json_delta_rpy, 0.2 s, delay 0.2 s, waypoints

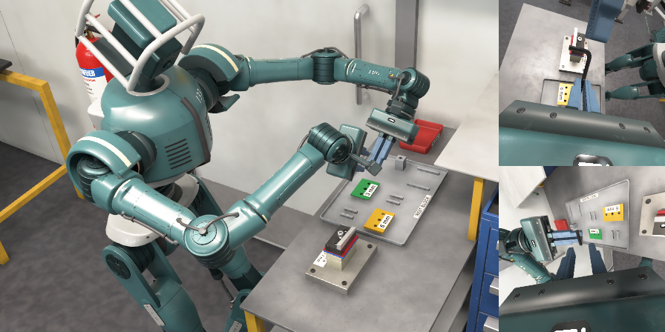R 500 122 242, 6 70 -71, -5 -71 -70, 26. L 508 188 188, -19 -68 -70, -98 18 10, 6. Base. Camera 936 -938 1117, -46 65 -60, 86 49 -12

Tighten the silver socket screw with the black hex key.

{"right": {"position": {"x": 0.7, "y": 17.5, "z": -16.0}}, "left": {"position": {"x": 0.2, "y": 0.9, "z": -0.1}, "rotation": {"roll": 0.1, "pitch": 0.2, "yaw": 0.4}, "grip": 0.00}, "base": {"forward": 0.3, "left": -0.4, "turn_left": 0.0}}
